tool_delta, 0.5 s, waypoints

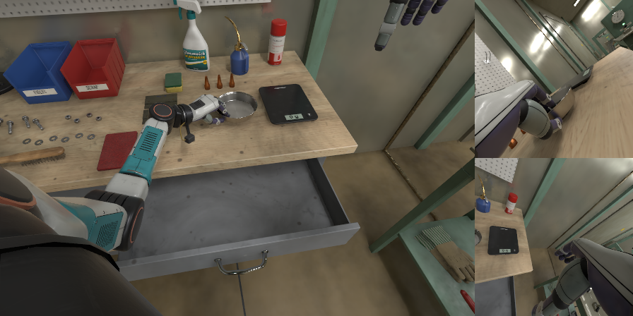R 240 152 394, 0 100 0, 58 0 81, 93, tips 15 -10 122, 21 103 119, 4 105 123, -13 105 119, -28 101 98. L -49 530 624, 46 80 38, -62 60 -51, 6, tips 15 -38 122, 21 -64 123, 4 -55 123, -13 -57 120, -27 -67 108. Camera 1456, 0 77 64, 100 0 0

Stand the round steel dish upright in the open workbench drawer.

R500500500 L500500500500500500494t505465479i499523493m501512494r501506497l500501500
